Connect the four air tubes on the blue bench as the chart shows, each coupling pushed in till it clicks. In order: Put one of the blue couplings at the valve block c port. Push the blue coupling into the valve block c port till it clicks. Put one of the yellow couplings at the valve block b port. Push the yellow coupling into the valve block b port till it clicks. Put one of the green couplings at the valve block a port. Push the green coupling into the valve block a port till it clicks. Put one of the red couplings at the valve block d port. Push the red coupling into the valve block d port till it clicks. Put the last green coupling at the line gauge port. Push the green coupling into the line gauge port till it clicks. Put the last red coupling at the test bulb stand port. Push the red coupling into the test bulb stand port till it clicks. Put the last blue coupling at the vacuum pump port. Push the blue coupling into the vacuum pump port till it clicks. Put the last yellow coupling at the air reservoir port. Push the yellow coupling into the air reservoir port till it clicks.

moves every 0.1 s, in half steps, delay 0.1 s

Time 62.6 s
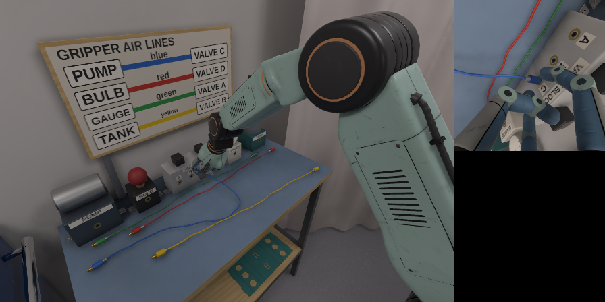C533 R475617402469589533438454564036t500528602i521512647m478512646e537512323

R483480441497464497500
R484486450496462498500
R486490455496462498500
R485494457498464499500
R485496459498464499500
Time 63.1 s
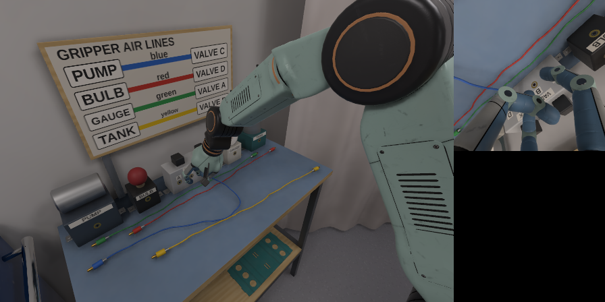C533 R471611386462590521420457542036t500528602i521512647m478512646e540507317

R485496459499464497500
R485496457499464497500
R485496457499464497500
R485498459499464497500
R483500458499464497500
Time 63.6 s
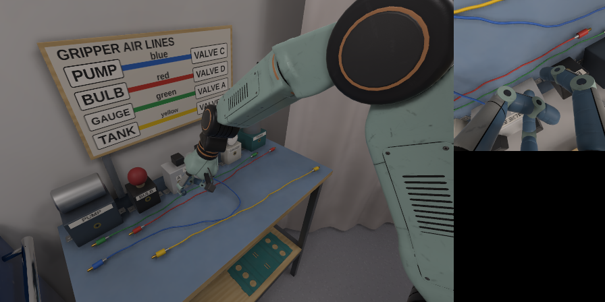C533 R467610374459591507410459513036t500528602i521512647m478512646e540506315

R483500458499464497500
R483500458499462497500
R483502458498464499500
R483506458498464499500
R483508458501464498500
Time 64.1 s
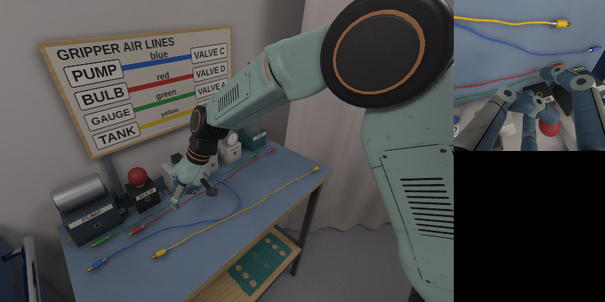C533 R462610362462592493410461482036t500528602i521512647m478512646e538507314

R482510456501464498500
R478514448501466498500
R476520442501468498500
R476530442501476498500
R480536450498484499500
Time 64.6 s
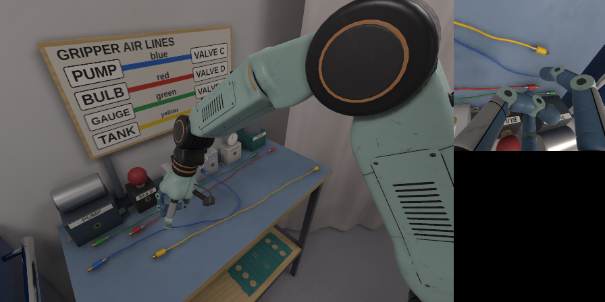C533 R457614348468593482420463453036t500528602i521512647m478512646e534509314

R486538466
R492532482500498500500
R498518495
hold
hold
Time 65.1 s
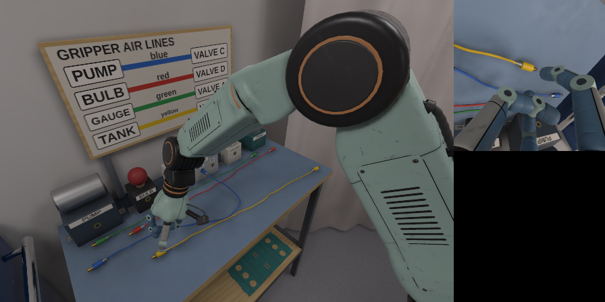C533 R453622340470593480423464447036t500528602i521512647m478512646e529512314

hold
R498516504
R495532507
R495540507
R497538503
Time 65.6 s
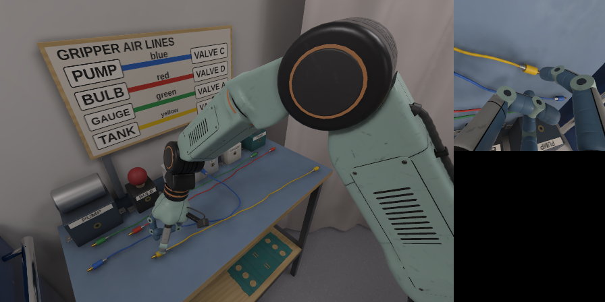C533 R453627341470593480423464448036t500528602i521512647m478512646e527513315

R500532500
R500526500
R502520501
R500514500
R500508500
